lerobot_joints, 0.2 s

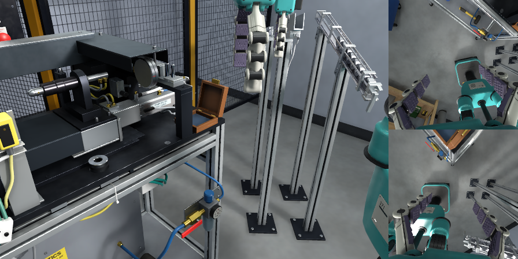R joints 14 -4 80 -1 89 -2, 420 -276 1131, 1 -2 -100, -20 -98 2, 102. L joints 0 31 59 0 90 0, 591 180 1194, 0 0 -100, 0 -100 0, 116. Torso joints 30. Camera 674 649 1349, 0 -89 -47, -100 1 0
{"right_j1.pos": 13.6, "right_j2.pos": -4.4, "right_j3.pos": 79.6, "right_j4.pos": -0.9, "right_j5.pos": 88.9, "right_j6.pos": -1.7, "right_grip.pos": 88, "left_j1.pos": 0.2, "left_j2.pos": 30.5, "left_j3.pos": 58.5, "left_j4.pos": 0.0, "left_j5.pos": 89.9, "left_j6.pos": -0.2, "left_grip.pos": 100, "t1.pos": 30.0}

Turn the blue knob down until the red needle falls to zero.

{"right_j1.pos": 9.6, "right_j2.pos": -3.1, "right_j3.pos": 89.6, "right_j4.pos": -2.2, "right_j5.pos": 86.9, "right_j6.pos": 20.3, "right_grip.pos": 79, "left_j1.pos": 0.2, "left_j2.pos": 30.5, "left_j3.pos": 58.5, "left_j4.pos": 0.0, "left_j5.pos": 90.0, "left_j6.pos": -0.2, "left_grip.pos": 100, "t1.pos": 30.0}
